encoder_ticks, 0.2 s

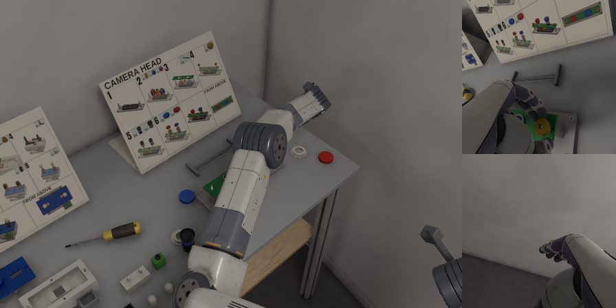R joints 117 13 -83 93 -100 96 -101, 520 43 274, 0 0 -100, 100 0 0, 96, tips 15 -12 123, 21 106 124, 4 106 125, -13 107 122, -28 104 102. L joints -52 133 -12 47 129 -86 120, 410 739 79, 0 0 -100, 88 -47 0, 30, tips 14 -24 124, 23 -69 125, 6 -69 125, -10 -40 66, -21 -39 60. Torso joints 606. Base. Camera -17 -206 1097, 21 67 -72, 95 -30 0
3377,2196,1107,3111,914,3135,903,96,15,-12,123,21,106,124,4,106,125,-13,107,122,-28,104,102,1451,3563,1912,2587,3517,1070,3413,30,14,-24,124,23,-69,125,6,-69,125,-10,-40,66,-21,-39,60,606,0,0,2048

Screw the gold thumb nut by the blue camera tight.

3377,2197,1107,3110,915,3134,902,96,15,-12,123,21,106,124,4,106,125,-13,107,122,-28,104,102,1445,3562,1915,2579,3520,1065,3410,31,14,-24,124,24,-69,125,6,-69,125,-10,-40,65,-21,-39,60,606,0,0,2048
